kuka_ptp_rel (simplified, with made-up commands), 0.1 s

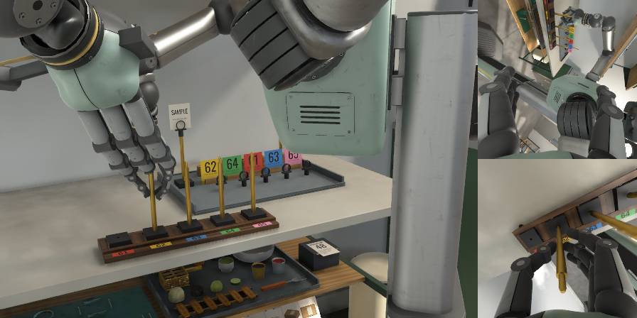R joints 99 33 -114 104 -70 3 -41, 505 -168 139, 0 0 -100, -94 -35 0, 7, tips 0 -9 145, 23 23 147, 0 16 145, -23 22 146. L joints 55 143 -62 129 -40 84 -132, 206 367 450, 11 -88 -47, 24 -44 87, 126, tips 0 76 145, 23 -74 147, 0 -74 147, -23 -74 147. Torso joints 854. Base. Camera -65 843 527, 31 -91 -27, -95 -31 -3

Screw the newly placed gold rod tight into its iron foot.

R: PTP_REL {A1 -0.66, A2 0.18, A3 0.37, A4 -0.16, A5 -0.17, A6 -0.46, A7 11.22}
R: GRIP(0.0)
L: PTP_REL {A1 -0.19, A2 -0.11, A3 -0.41, A4 0.10, A5 0.09, A6 -0.38, A7 -0.37}
SET_torso({t1 3.0})
